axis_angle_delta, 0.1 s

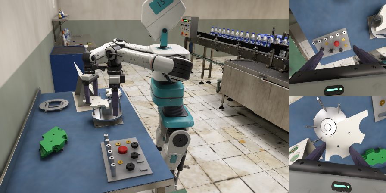R 517 50 164, 0 0 -100, 33 94 0, 97. L 360 388 255, 0 0 -100, 0 -100 0, 128. Base. Camera 324 1375 699, -9 -92 -37, -100 10 1

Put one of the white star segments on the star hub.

right position: 0.0 0.0 -1.0; rotation: 0.81 0.58 0.11 0.1; gripper: 8.7
left position: 0.0 0.0 0.0
base: 0.0 0.0 0.0
